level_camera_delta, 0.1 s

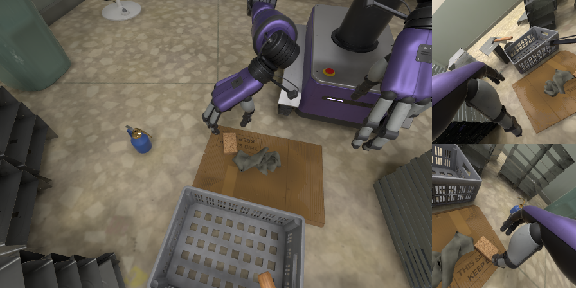R 55 651 504, 1 100 2, -98 1 -20, 92, tips 27 23 218, 42 140 219, 11 141 219, -17 70 116, -37 69 104. L 447 472 396, 0 100 1, 27 0 96, 168, tips 26 19 216, 41 -182 218, 11 -183 219, -17 -70 116, -37 -69 105. Camera 803, 0 85 53, 100 0 0

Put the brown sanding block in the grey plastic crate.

R502526491499512500501t500499500i500500500m500500500r500500500l501500500 L500500500t500500500i500500500m499500500r499499500l500500500
